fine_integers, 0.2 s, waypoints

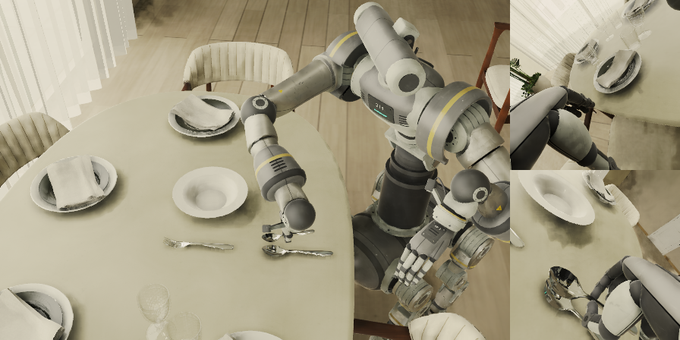R 561 11 838, 0 0 -100, -52 -86 0, 0, tips 14 29 91, 16 44 92, 5 37 54, -8 36 49, -18 34 44. L 500 358 1013, 0 0 -100, -100 0 0, 81, tips 13 10 103, 18 -89 104, 3 -90 105, -11 -90 102, -24 -88 86. Camera 1192 727 1885, -45 -61 -65, -80 60 -1
56060,1122,83817,-30243,8387,-14,0,1413,2867,9059,1582,4384,9175,522,3722,5437,-809,3562,4870,-1839,3403,4440,49986,35754,101306,-22207,22187,-47,8060,1261,1032,10331,1774,-8902,10426,337,-8951,10525,-1055,-9013,10209,-2358,-8789,8573

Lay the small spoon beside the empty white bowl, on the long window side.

58071,-3816,84566,-30739,6292,-16,10,1469,3333,8861,1654,3954,8936,517,3724,5472,-831,3537,4898,-1812,3425,4466,50000,35747,101278,-22212,22187,-36,8060,1260,1030,10331,1775,-8900,10427,337,-8949,10526,-1056,-9013,10209,-2358,-8787,8574
